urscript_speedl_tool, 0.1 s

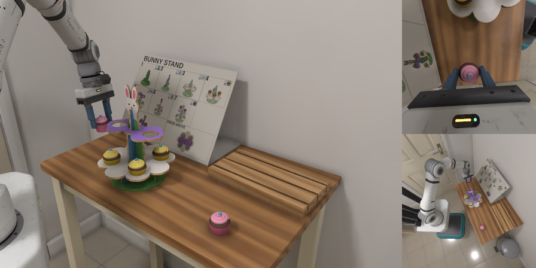R -325 455 1067, 13 98 -11, -64 0 -77, 49. Base. Camera 553, 0 42 91, 100 0 0

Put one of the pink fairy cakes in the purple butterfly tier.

speedl(in_tool([0.165, 0.033, -0.159, -0.03, 0.00, 0.21]), a=5)
rq_move(146)
set_base([0.000, 0.000, 0.00])
